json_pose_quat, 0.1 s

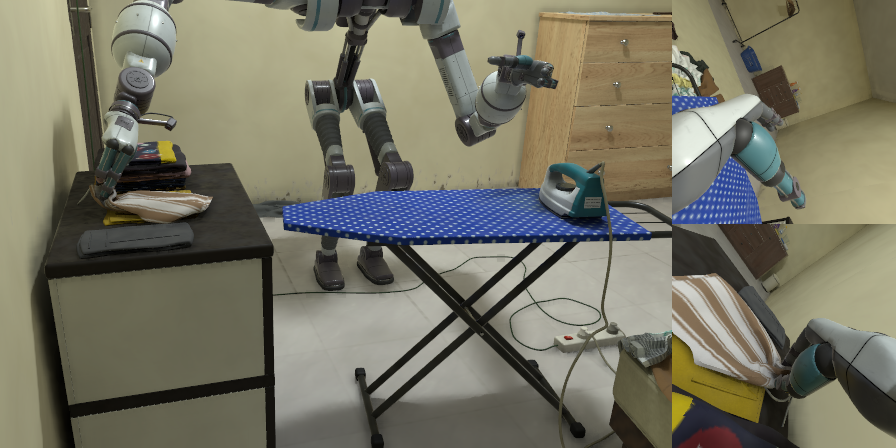R 836 -824 682, 23 -42 -88, 97 0 25, 0, tips 23 44 154, 24 69 155, 9 56 78. L 755 170 904, 52 -84 14, -85 -50 16, 119, tips 21 13 152, 30 -130 154, 6 -130 154. Camera 2141 -718 1082, -89 27 -36, 28 96 2
{"right": {"position": [0.836, -0.824, 0.682], "rotation": [0.238, 0.703, 0.667, -0.062], "gripper": 0.000, "thumb": [0.023, 0.044, 0.154], "index": [0.024, 0.069, 0.155], "middle": [0.009, 0.056, 0.078]}, "left": {"position": [0.755, 0.170, 0.904], "rotation": [0.421, 0.597, -0.271, 0.627], "gripper": 0.119, "thumb": [0.021, 0.013, 0.152], "index": [0.030, -0.130, 0.154], "middle": [0.006, -0.130, 0.154]}}

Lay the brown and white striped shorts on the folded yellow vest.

{"right": {"thumb": [0.022, 0.050, 0.150], "index": [0.025, 0.065, 0.152], "middle": [0.009, 0.056, 0.080]}}
